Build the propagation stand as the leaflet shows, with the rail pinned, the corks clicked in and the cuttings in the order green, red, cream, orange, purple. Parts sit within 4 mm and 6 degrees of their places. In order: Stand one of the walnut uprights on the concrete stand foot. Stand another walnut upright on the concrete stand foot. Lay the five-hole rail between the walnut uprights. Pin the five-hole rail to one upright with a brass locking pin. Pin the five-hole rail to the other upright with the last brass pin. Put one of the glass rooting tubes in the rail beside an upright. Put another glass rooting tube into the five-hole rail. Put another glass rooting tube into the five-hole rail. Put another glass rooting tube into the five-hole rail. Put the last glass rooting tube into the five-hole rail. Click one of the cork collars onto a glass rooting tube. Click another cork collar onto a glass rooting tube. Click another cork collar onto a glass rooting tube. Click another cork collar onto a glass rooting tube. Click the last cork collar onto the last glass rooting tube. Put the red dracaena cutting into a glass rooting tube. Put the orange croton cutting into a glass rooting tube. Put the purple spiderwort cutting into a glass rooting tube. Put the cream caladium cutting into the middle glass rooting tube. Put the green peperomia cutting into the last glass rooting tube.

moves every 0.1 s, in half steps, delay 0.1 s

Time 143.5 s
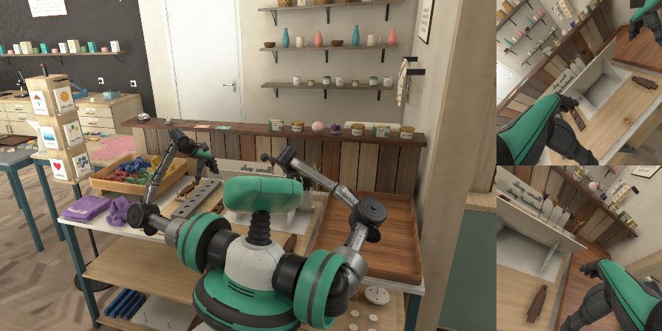C524 R538664549500600500556500583096t515488623i521606624m504606625r487607622l472604602e585649478 L451646558500600500444500417096t515512623i521394624m504394625r487393622l472396602e393667525

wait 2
Li501500500r500511501l500502501
Li502500500m501500500r500542494l502524507
Lm502500500r502564467l506554496
Li502500500r503552448l507562468
Lr502524454l504539454
Lr501504475l502512462
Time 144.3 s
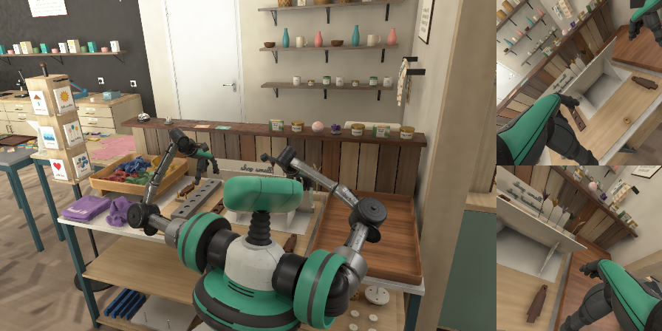C524 R538664549500600500556500583096t515488623i521606624m504606625r487607622l472604602e585649478 L451646558500600500444500417096t515512623i523395624m506394625r490460582l478458588e393667525

hold
Li500502501r500500497
R509496489504500504500 L510506497500504496500t500494501i500509501m500506500l500500498
R523490470507500511500e541494466 L527516493499510490500t500489501i500514501m500512500
R541482450511500515500e566484436 L546532484500520484500t500488501i500512500m500512500r500500499
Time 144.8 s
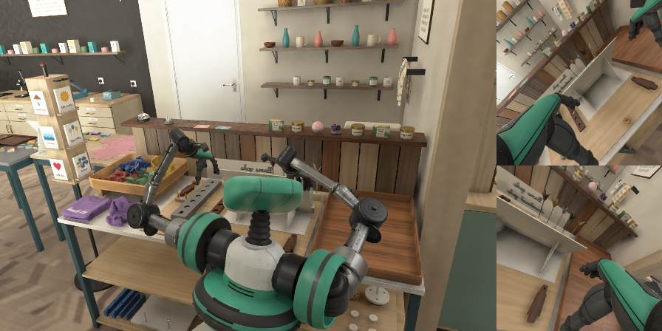C524 R539664547497600502556500583096t515488623i521606624m504606625r487607622l472604602e589649475 L453647558502600500442501418095t515509624i524401626m506397625r490460567l479461560e393669525

R555472431512500519500e581474405 L562546480500526480500t500487500i500510499m500512500
R562470422514500521500e583488391 L568558478500532482500t500489500i500504500m500511500
R566468420512500521500 L566564480500536484500t500494500i500505500m500505500
R568468420512500521500 L564566484499536486500t500496500m500505500
R570466420512500519500 L562566486499536490500t500495500i500504500m500501500l501500499
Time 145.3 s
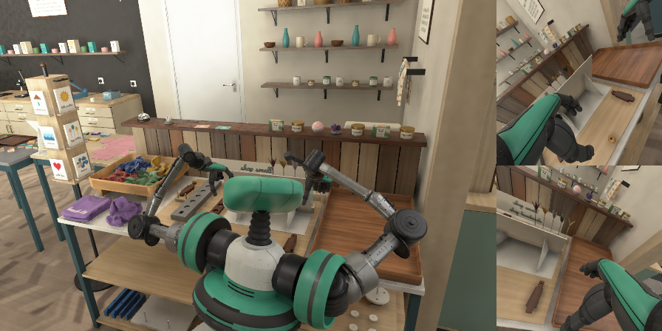C524 R552657530481597513556499583096t515488623i521606624m504606625r487607622l472604602e606648453 L468659553516599497425510435065t515493624i524413625m506413625r490460566l478461560e392680522

R572468417512500519500 L560564486499538494500t500486499i499507500m500506499r500499498l501500498
R572470417510500519500 L562562484500538498500t500496500i500502500m500502500r500499500l501500500
R570472416510500519500 L568560484500538500500t500503500i500499500m501500500r500500501
R569474414512498519500 L572558487498538502500l500500501
R567474414512498519500 L578558487498538504500m500499500
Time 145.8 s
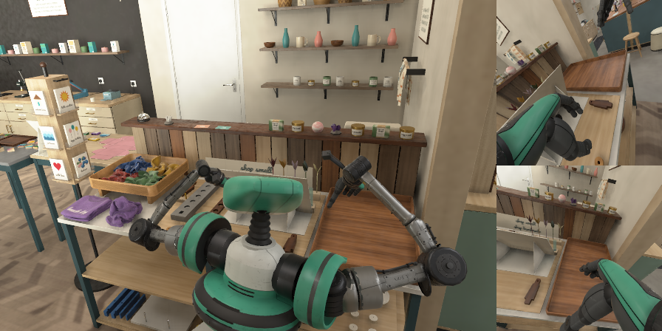C524 R572648506463589526556499583096t515488623i521606624m504606625r487607622l472604602e617659415 L488678548517598489406512468056t515488624i524417625m506416625r490460566l479461560e393681523

R566472416512500519500 L584556486497538506500i500499500
R568472418512500521500 L588556484495536508500
R566474416512500521500 L592554487495536508500e561358552
R568476416512500519500 L595554489495534510500e597370560
R570476416512500519500e437496404 L601552490495532510500
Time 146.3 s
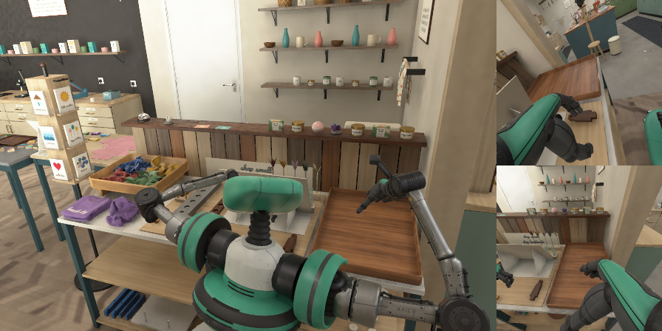C524 R590640483447577536556500583096t515488623i521606624m504606625r487607622l472604602e605662380 L511693544503598481400504502060t515491624i524416625m506415625r490460566l479461560e407647536

R570474418512500519500 L599552497493532507500
R566474420514500521500 L590558507493530509500
R555478433512500519500 L567556516493522505500
R539484452511500515500 L536552528494512501500
R521490472507500511500 L514548540494504499500
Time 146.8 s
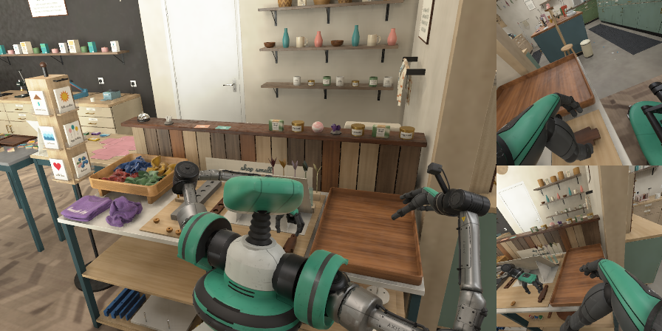C524 R606634465435562545556500583096t515488623i521606624m504606625r487607622l472604602e594662367 L532707545489596476404496526060t515491624i524416625m506415625r490460566l479461560e434640548

L510544545494504499500
R500498498 L509532535496504500500
L504516517
hold
hold
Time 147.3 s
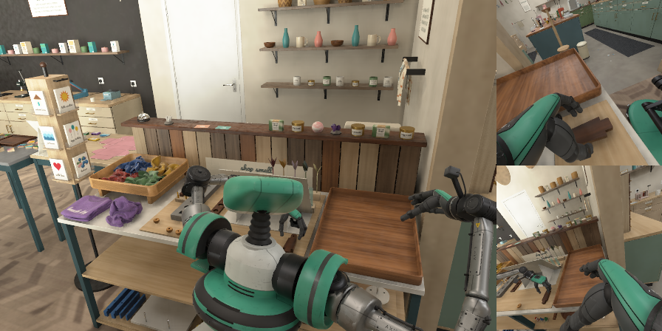C524 R608633461433557546556500583096t515488623i521606624m504606625r487607622l472604602e592663365 L534716553488595471405497530060t515491624i524416625m506415625r490460566l479461560e442647552

hold
hold
R500500502 L498516500
L496530500498500500500
L496532500
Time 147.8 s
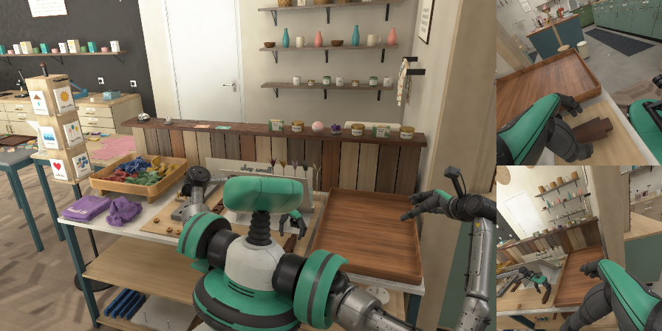C524 R608633461433557546556500583096t515488623i521606624m504606625r487607622l472604602e592663365 L534719553488595472405497530060t515491624i524416625m506415625r490460566l479461560e442648552

L496528500
L498526500
L500522500
L500512500
hold
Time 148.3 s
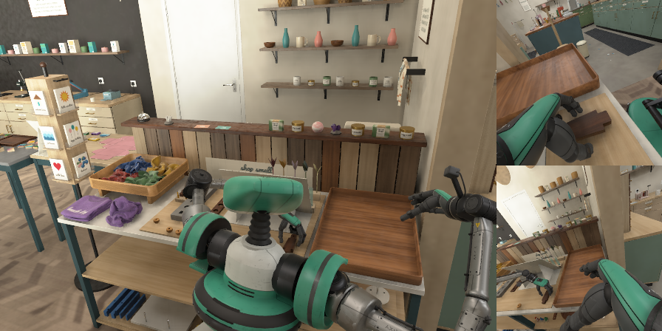C524 R608633461433557546556500583096t515488623i521606624m504606625r487607622l472604602e592663366 L534725553488595471405498530060t515491624i524416625m506416625r490460566l479461560e442651553

hold
Lt500494500i500505500m500505500
hold
Li500505500
Lt500496500i500505500m500505500
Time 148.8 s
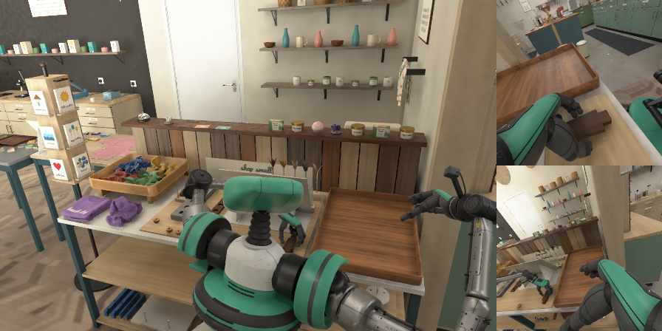C524 R608633461433557546556500583096t515488623i521606624m504606625r487607622l472604602e592663365 L534726553489595471405498530051t515486624i524420625m506419625r490460566l479461560e442651553

Lt500496500i500505500
Li500505500m500505500
Lt500496500i500505500m500505500
Lt500496500i500505500
Lt500496500i500505500m500504500
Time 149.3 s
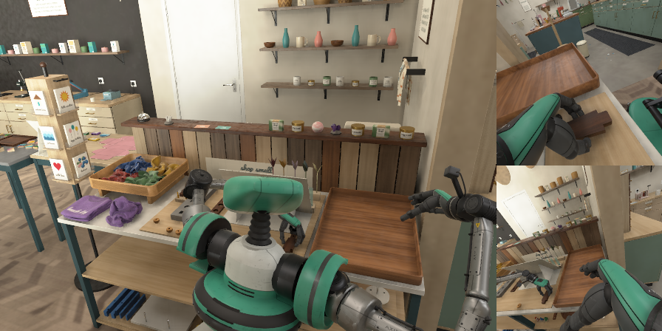C524 R608633461433557546556500583096t515488623i521606624m504606625r487607622l472604602e592663365 L534726553489595471405498530040t515481624i524427625m506425625r490460566l479461560e442651553

Lt499500500i500501500m500504500
Lt500501500m500504501
Lt500493499i500504499m500502500r500500499
Lt502476494i499512497m499509497r500500497l500500498
Lt504462487i498519495m499515494
Lt505459483i497522493m499519492r500500497l501500497
Lt505459484i497523493m499519492r500500497
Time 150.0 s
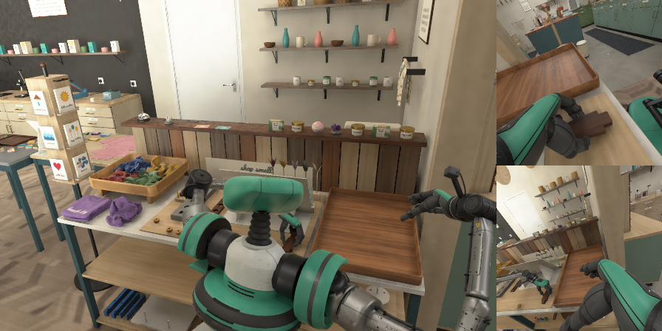C524 R608633461433557546556500583096t515488623i521606624m504606625r487607622l472604602e592663365 L534726553488595471405498530034t515478624i524429625m506429625r490460564l479461558e442651553

Lr500500497l501499497
Lr500500497
Lr500500497l500500498
Ll500500498
Lr500499497l500500498
hold
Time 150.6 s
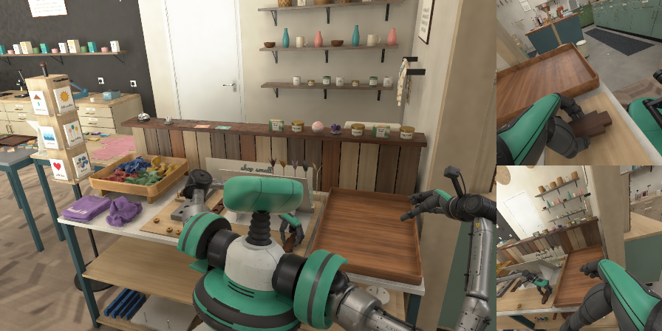C524 R608633461433557546556500583096t515488623i521606624m504606625r487607622l472604602e592663365 L534726553488595471405498530033t515478624i523430625m506429625r490460559l479460553e442651553

L500488500l500499498
L500468502502498500500
L487458505508492501500r499499499
L469464509516482502500
L440470520522472504500
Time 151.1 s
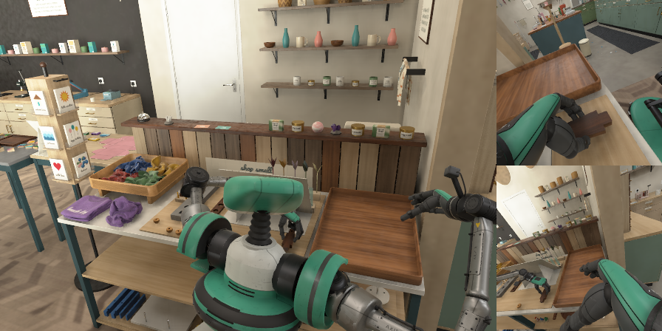C524 R608633461432557546556500583096t515488623i521606624m504606625r487607622l472604602e593663366 L531719555490597476403495523033t515478624i523430625m505429624r490459557l478459551e437646551

L411470532527464509500t504459483r500498499l500499499
L390470538529460511500e393468440
L384470541529460513500
L383468545527462515500
L383464549525462516500
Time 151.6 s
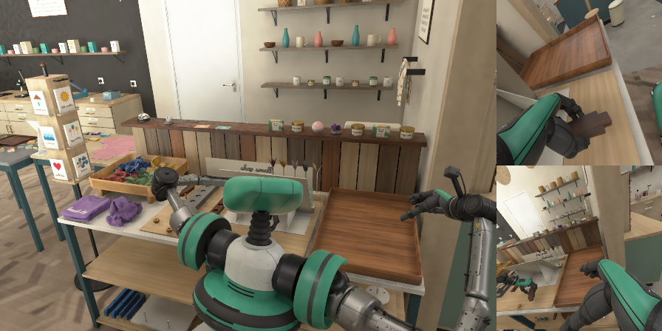C524 R608633461432557546556500583096t515488623i521606624m504606625r487607622l472604602e593663366 L505712565487599496402486489033t514478624i523430625m505429625r490457556l478458550e414641539

L393468548523468516500
L412474542517476516500e448604477
L424478535513480515500e476646496
L424480537515478515500e498648498
L407476543516474518500e503600488
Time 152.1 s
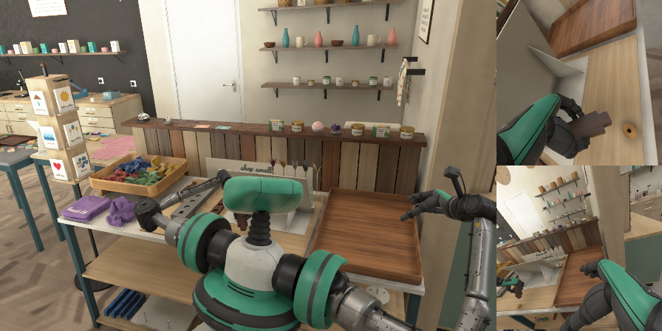C524 R608633461433557546556500583096t515488623i521606624m504606625r487607622l472604602e592663365 L478703578475596509411481459033t514478624i523430625m505429624r490457556l478458550e397676529

L387470549518470522500e496554480
L380466555520468524500
L380466559520470526500
L381470565517470528500
L383472571517470528500
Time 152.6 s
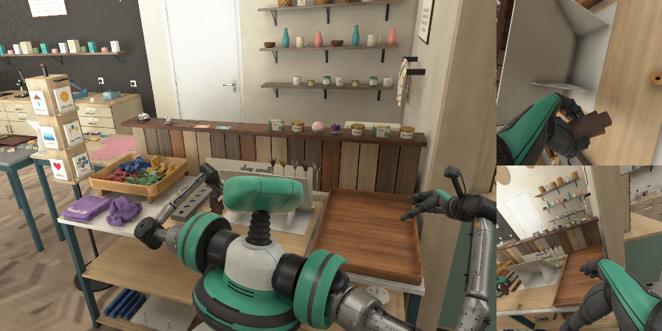C524 R608633461433557546556500583096t515488623i521606624m504606625r487607622l472604602e592662365 L447695594454587515431475432033t514478624i523430625m505429624r490457556l478458550e396687525

L383474571519472528500
L383482571521474530500
L387492571521474532500
L393502572521474532500
L405516571521478532500
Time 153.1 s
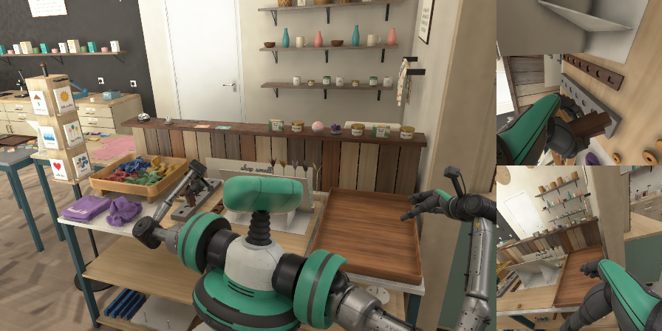C524 R608633461433557546556500583096t515488623i521606624m504606625r487607622l472604602e592662365 L416691614430570515458476413033t514478624i523430625m505429624r490457556l478458550e395684524

L422532563519482530500
L448540541512488519500
L472542521507496511500
L489540509
L496534504500500502500
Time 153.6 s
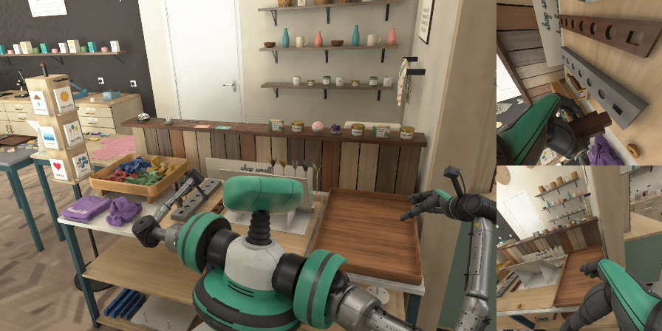C524 R608633461433558546556500583096t515488623i521606624m504606625r487607622l472604602e592662365 L403701624419557514470479407033t514478624i523430625m505429624r490457556l478458550e394685524

L498520500
hold
hold
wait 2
L500500500
L502504502500500498500
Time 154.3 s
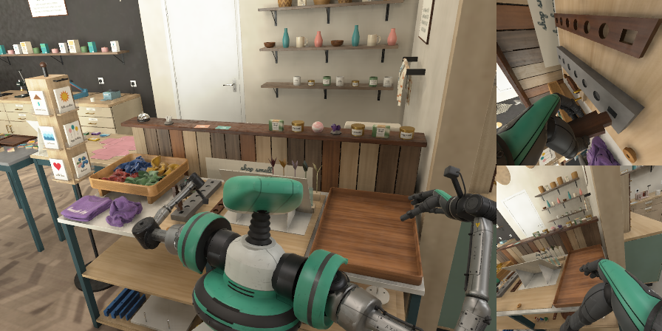C524 R608633461433557546556500583096t515488623i521606624m504606625r487607622l472604602e592662365 L403703624419557513470479407033t514478624i523430625m505429624r490457556l478458550e394686523

L504506504498500496500
L505506507498500496500
L504508504
L502510502500500498500
L498508502
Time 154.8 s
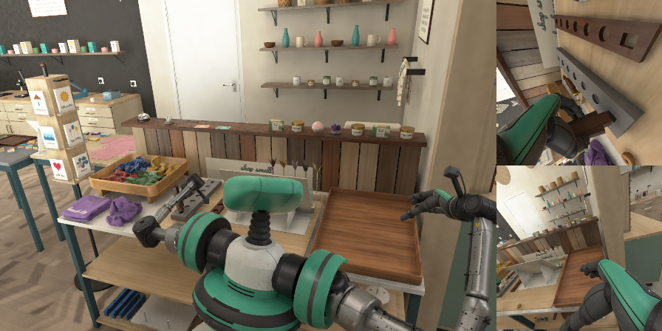C524 R608633461433557546556500583096t515488623i521606624m504606625r487607622l472604602e592662365 L404705625420559513469479407033t514478624i523430625m505429624r490457556l478458550e395685524

L494504503
L493500505500500502500
L500500502503502508500
L508502499506506517500
L512504497508506521500
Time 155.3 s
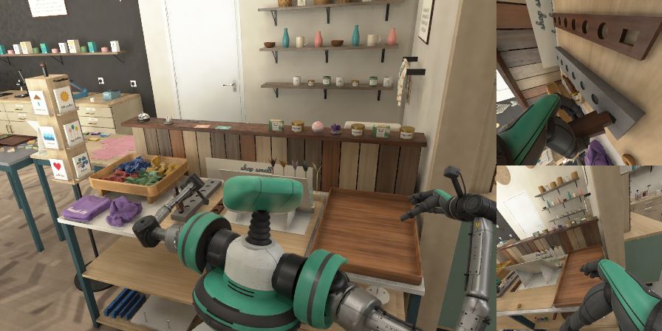C524 R608633461433557546556500583096t515488623i521606624m504606625r487607622l472604602e592662365 L403706626419557514469479407033t514478624i523430625m505429625r490457556l478458550e395685524

L512504497508506521500
L512504497506506519500
L512506497506506517500
L510506497508506517500
L508506497509504515500
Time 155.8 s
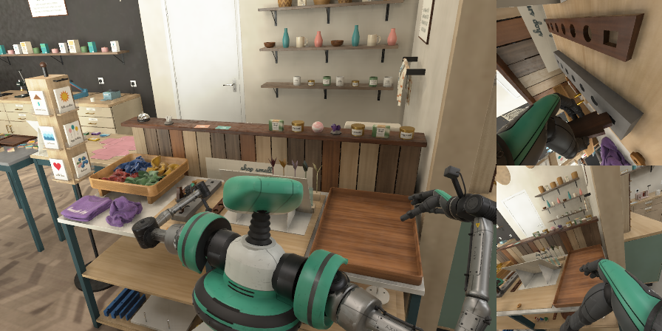C524 R608633461433557546556500583096t515488623i521606624m504606625r487607622l472604602e592662365 L407707625411541522468479408033t513478624i523430625m506429625r490457556l478458550e394685523

L506506497511502509500
L503504494516502500500
L497502492519500492500t509459483m500519493
L495500491519500490500
L495502489521500492500
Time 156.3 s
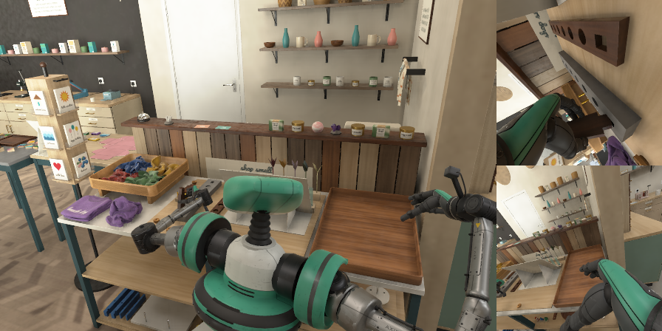C524 R608633461433557546556500583096t515488623i521606624m504606625r487607622l472604602e592662365 L408707623410534529467491406033t511478624i523431625m506429625r490457556l478458550e393692518

L495504489519500494500
L497506492517500494500
L497508492515500493500
L497508494510500497500t510459483
L496508498
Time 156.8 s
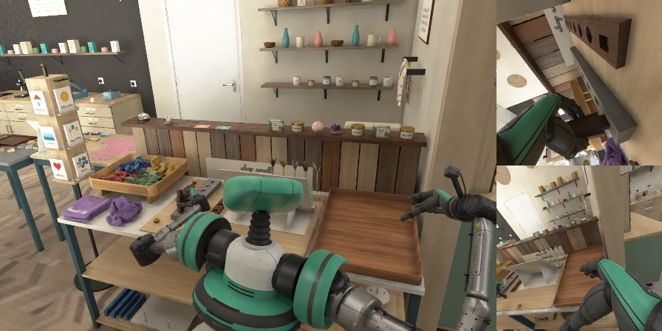C524 R608633461433557546556500583096t515488623i521606624m504606625r487607622l472604602e592662365 L407709620412534534467507406033t512478624i524431625m507429625r490457556l478458550e393699512

L498510500500500500500
L500512500
L500512500
L500508500
hold
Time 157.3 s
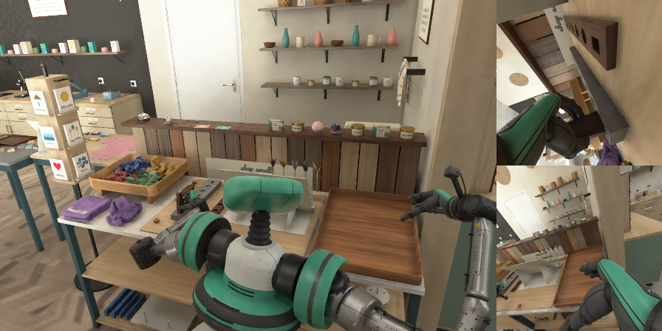C524 R608633461433557546556500583096t515488623i521606624m504606625r487607622l472604602e592662365 L406711620412534534467508406033t514478624i524431625m506429625r490457556l478458550e393700511

L500504502
hold
L500500502
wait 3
Lt509458482i497523492m499518493
L500500500
hold
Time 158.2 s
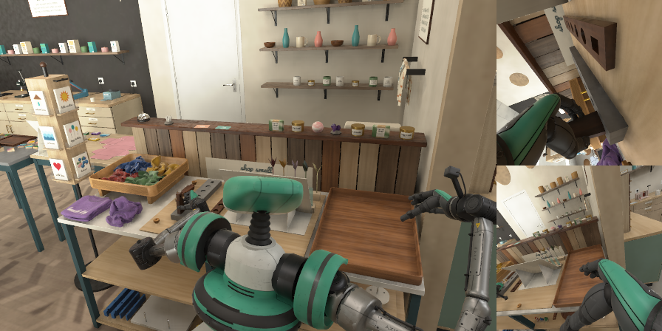C524 R608633461433557546556500583096t515488623i521606624m504606625r487607622l472604602e592662365 L407711620412534534467508406033t515478624i523431625m506430625r490457556l478458550e393700511

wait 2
Lt505473492i499514496m500511496
Lt501495500i500502500m500502500
Lt500501500i500499500m500499500
L500500502t500501500i499498500m500498500
Lt500501500i500498500m500498500
Lt501501500i500497500m500497500
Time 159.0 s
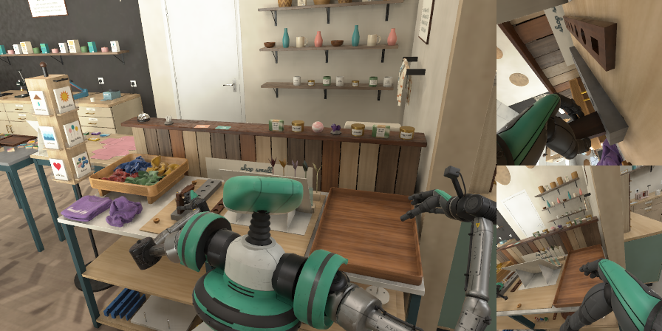C524 R608633461433557546556500583096t515488623i521606624m504606625r487607622l472604602e592662365 L407711620412534534467508406039t515482625i523428625m506428625r490457556l478458550e393700511

Lt501506499i500493500m500493500r500502502l500501502
Lt501512499i500488500m500488500r500501504l500501503
Lt500510499r500502507l501502506
Lt500505500i501494500l501501503
Lr500500504
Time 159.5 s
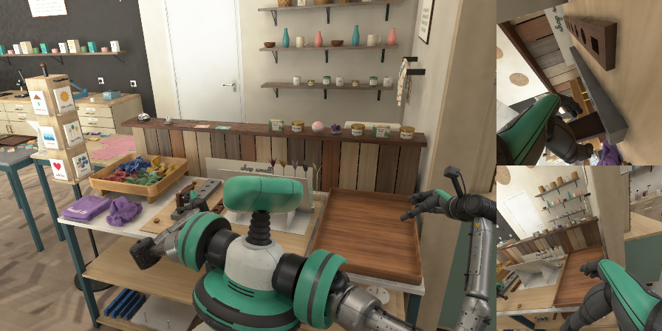C524 R608633461433557546556500583096t515488623i521606624m504606625r487607622l472604602e592662365 L407711620412534534467508406061t515492624i523417626m506416625r490459561l478460555e393700511

Lt500499501r500500502l500500502
Lr500500502
hold
Lt500499500r500500502l500500502
Lr500501501
Lr500501501
R502498502498498498500 L506498497
R506492505491496491500 L525492490l501501501
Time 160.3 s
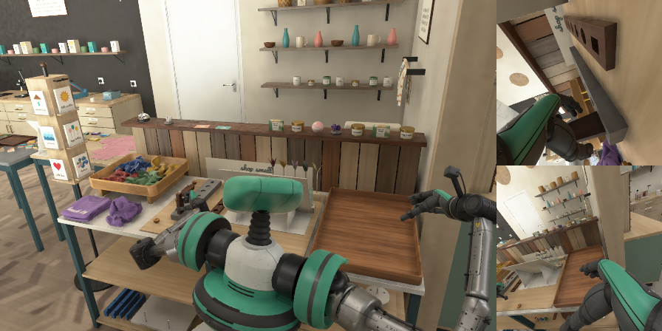C524 R608633461433558546556500583096t515488623i521606624m504606625r487607622l472604602e593662366 L407711620412534534467508406060t515491625i524416626m506415625r490460566l478460559e393700511

R509486511486494483500 L544484486
R512486517480494476500 L554476483501498494500
R510490519478494474500 L554460481505494486500
R506492517479494472500 L553430487510488475500e514482542
R501496514479496470500 L545402496516484463500e521470554
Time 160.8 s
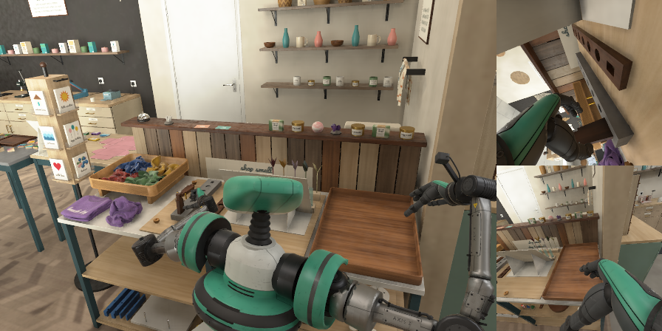C524 R611630464442574534552503585096t515488623i521606624m504606625r487607622l472604602e604661379 L418705616413538533469511406060t515491625i524416626m506415625r490460566l479461560e395699515

R495500510481498470500 L529382511519480454500e524462561
R490502501483498468500 L512378521519478450500e524452561
R485502491483502468500 L498386526519476448500e521448552
R483502484487506471500 L489394527519476448500e526454547
R484500482490506477500 L485408531519474450500
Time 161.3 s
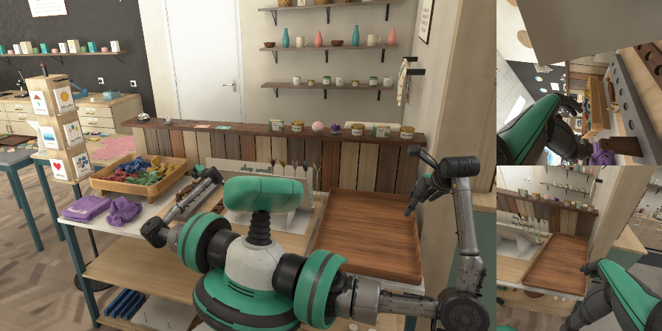C524 R610631464465592518552503585096t515488623i521606624m504606625r487607622l472604602e612660394 L425677619430567526497534406060t515491625i524416626m506415625r490460566l479461560e401687531

R487498485494504483500 L485426533519472452500
R495498493497502492500 L488448537519468454500
L494472540516462455500
L498498540512456461500
L501518536507454469500
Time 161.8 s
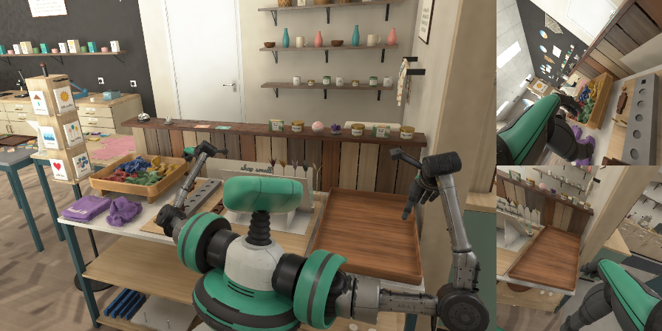C524 R608631461478597514556500583096t515488623i521606624m504606625r487607622l472604602e612659394 L422661628460589522542539418060t515491625i524416626m506415625r490460566l479461560e415683544

L501532534504456478500
L499536528503462488500
L498530518503470494500
L499520510500480498500
L500510504500490500500
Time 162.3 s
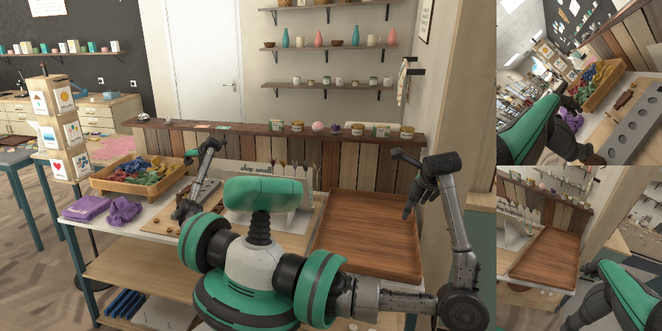C524 R608631461478597514556500583096t515488623i521606624m504606625r487607622l472604602e612659394 L423669636471595512576531442060t515491625i524416626m506415625r490460566l479461560e430681551

hold
hold
L498498500500500500500
hold
hold
